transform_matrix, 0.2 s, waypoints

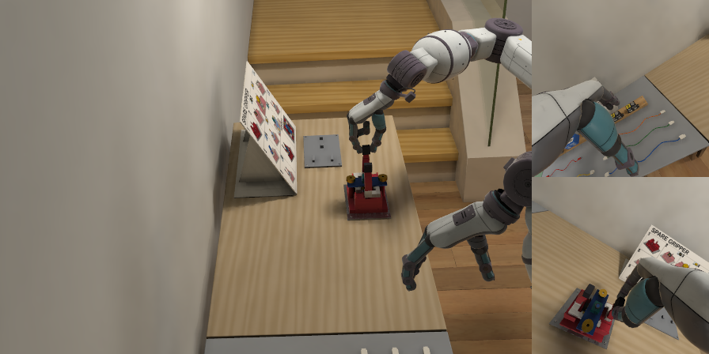R 692 -342 168, -1 6 -100, 100 -3 -1, 7, tips 22 38 153, 24 75 155, 9 55 79. L 614 432 350, 0 0 -100, -100 0 0, 119, tips 21 14 152, 30 -130 154, 6 -130 154. Base. Camera 872 1468 1257, 5 -84 -54, -100 -2 -7
right matrix: 0.029 1.000 -0.011 0.692 0.998 -0.029 0.055 -0.342 0.055 -0.013 -0.998 0.168; gripper: 0.007; thumb: 0.022 0.038 0.153; index: 0.024 0.075 0.155; middle: 0.009 0.055 0.079
left matrix: 0.000 -1.000 0.000 0.614 -1.000 0.000 0.000 0.432 0.000 0.000 -1.000 0.350; gripper: 0.119; thumb: 0.021 0.014 0.152; index: 0.030 -0.130 0.154; middle: 0.006 -0.130 0.154
base: 0.000 0.000 0.000

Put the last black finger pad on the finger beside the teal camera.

right matrix: 0.029 1.000 -0.012 0.692 0.998 -0.028 0.055 -0.343 0.055 -0.014 -0.998 0.165; gripper: 0.000; thumb: 0.023 0.054 0.148; index: 0.026 0.060 0.149
